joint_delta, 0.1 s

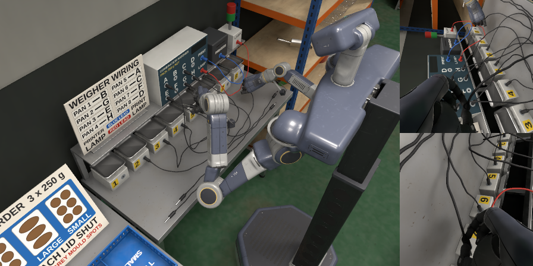R joints 81 27 -73 96 49 -58 -96, 528 -319 67, 62 -35 -70, 35 92 -16, 3, tips 17 34 106, 19 58 108, 7 45 63, -10 43 56, -22 42 51. L joints 45 51 -44 123 54 -91 -48, 482 165 318, 67 18 -72, -26 97 1, 3, tips 17 -34 106, 18 -59 108, 7 -45 62, -10 -43 56, -22 -42 51. Torso joints 589. Base. Camera -145 917 1236, 42 -53 -74, -79 -62 -1

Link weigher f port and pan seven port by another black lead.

R479540510465573488440497t501507497i501493497m500500500r500500500l500500500 L433511478479484528509497t501493496i501506497m500500500r500500500l501501500
